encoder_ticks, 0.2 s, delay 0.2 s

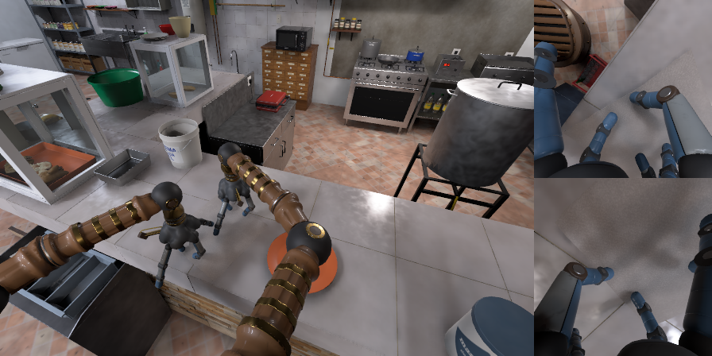R joints 58 80 -82 75 78 -95 -24, 761 -526 19, 0 0 -100, 77 64 0, 51, tips 0 -36 179, 146 0 157, 0 35 179, -146 0 158. L joints -14 81 -82 63 -102 93 116, 641 -304 17, 0 0 -100, 77 64 1, 39, tips 0 30 177, 136 0 165, 0 -28 176, -134 0 167. Torso joints 434. Camera 87 -375 771, 70 -30 -65, -40 -92 -1
2709,2956,1118,2901,2934,965,1772,51,0,-36,179,146,0,157,0,35,179,-146,0,158,1884,2969,1120,2768,883,3110,3371,39,0,30,177,136,0,165,0,-28,176,-134,0,167,434

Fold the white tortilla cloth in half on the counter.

2708,2954,1116,2898,2932,965,1771,52,0,-36,179,146,0,157,-1,36,179,-146,0,158,1874,2976,1124,2750,888,3113,3363,53,0,36,178,146,0,157,0,-36,179,-146,0,157,434
